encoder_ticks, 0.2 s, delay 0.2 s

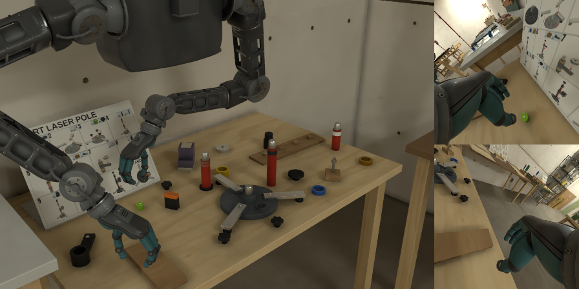R joints -20 82 -35 121 30 -14 22, 299 -308 122, 0 0 -100, 75 67 0, 48, tips 15 15 124, 21 78 126, 4 78 125, -12 79 121. L joints -10 22 -93 117 -18 -59 10, -37 -115 122, 0 0 -100, -12 99 0, 42, tips 15 -18 125, 21 -76 126, 4 -75 125, -13 -76 122. Torso joints 449. Base. Camera 1099 -698 805, -71 56 -42, 63 78 -2
1820,2984,1647,3427,2385,1883,2296,48,15,15,124,21,78,126,4,78,125,-12,79,121,1933,2300,987,3379,1846,1378,2164,42,15,-18,125,21,-76,126,4,-75,125,-13,-76,122,449,0,0,2048

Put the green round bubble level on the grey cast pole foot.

1820,2985,1647,3427,2386,1883,2295,48,15,15,124,21,78,126,4,78,125,-12,78,121,1934,2300,987,3379,1847,1379,2164,54,15,0,125,18,-94,126,5,-51,103,-12,-54,107,449,0,0,2048
